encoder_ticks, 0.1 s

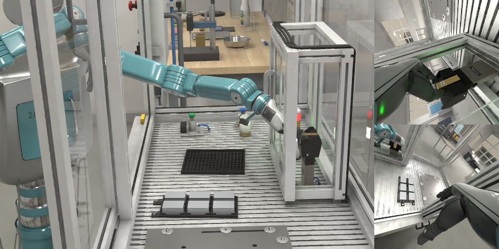R joints 124 8 -77 110 -99 105 -80, 408 34 343, 0 0 -100, 100 0 0, 96, tips 15 -12 123, 21 106 124, 4 106 125. L joints 74 37 -46 50 37 -31 -50, 781 473 176, 56 66 -50, -76 65 0, 4, tips 15 -33 125, 15 -61 126, 7 -44 74. Torso joints 251. Camera 1726 -880 818, -68 64 -35, 69 72 -4
3455,2135,1170,3299,921,3238,1134,96,15,-12,123,21,106,124,4,106,125,2888,2471,1524,2611,2469,1692,1485,4,15,-33,125,15,-61,126,7,-44,74,251

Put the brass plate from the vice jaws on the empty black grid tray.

3455,2135,1170,3301,921,3239,1135,96,15,-12,123,21,106,124,4,106,125,2891,2475,1526,2621,2468,1683,1487,0,19,-65,109,22,-29,109,7,-44,71,251
